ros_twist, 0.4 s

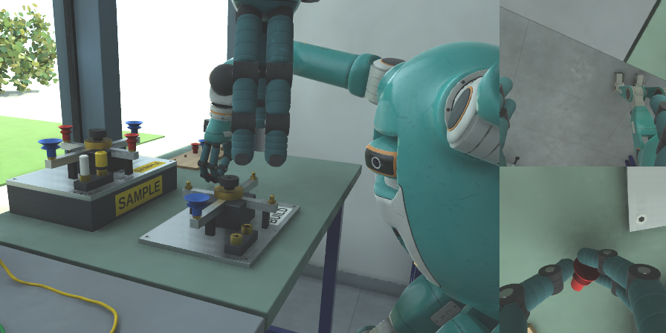R 499 -170 853, 9 -9 -99, 48 87 -4, 9, tips 0 -16 145, 12 3 145, -12 17 147. L 392 465 1088, 0 0 -100, 0 -100 0, 126, tips 0 75 145, 12 -74 147, -12 -74 147. Base. Camera 390 826 1150, 3 -96 -26, -100 -4 3

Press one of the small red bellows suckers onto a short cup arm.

right_twist: {linear: {x: -0.001, y: 0.000, z: 0.029}, angular: {x: 0.00, y: 0.00, z: 0.00}}
right_gripper: {position: 0.000}
right_thumb: {thumb_x: 0.000, thumb_y: 0.003, thumb_z: -0.001}
right_index: {index_x: 0.000, index_y: 0.000, index_z: -0.002}
right_middle: {middle_x: 0.000, middle_y: 0.000, middle_z: 0.000}
left_twist: {linear: {x: 0.000, y: 0.000, z: 0.000}, angular: {x: 0.00, y: 0.00, z: 0.00}}
left_gripper: {position: 0.126}
left_thumb: {thumb_x: 0.000, thumb_y: 0.000, thumb_z: 0.000}
left_index: {index_x: 0.000, index_y: 0.000, index_z: 0.000}
left_middle: {middle_x: 0.000, middle_y: 0.000, middle_z: 0.000}
cmd_vel: {linear: {x: 0.000, y: 0.000}, angular: {z: 0.000}}
